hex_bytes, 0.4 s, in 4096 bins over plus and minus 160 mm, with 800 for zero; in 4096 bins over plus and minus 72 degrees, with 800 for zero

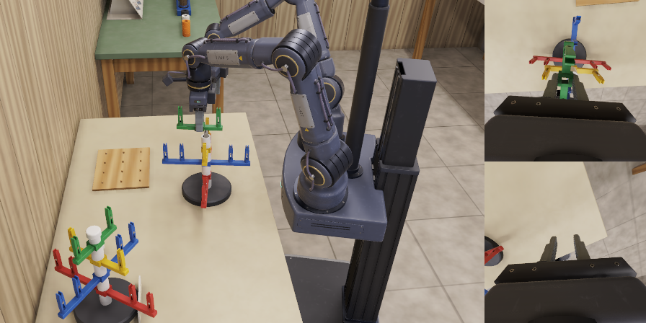R -71 919 1691, 0 100 0, 28 0 96, 33. L -98 805 1293, 0 100 0, 2 0 100, 27. Base. Camera 1071, 2 59 81, 100 -3 0

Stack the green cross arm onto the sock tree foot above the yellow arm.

800800800800800800B3F7E68177FA8067FF7F4FFC800800800
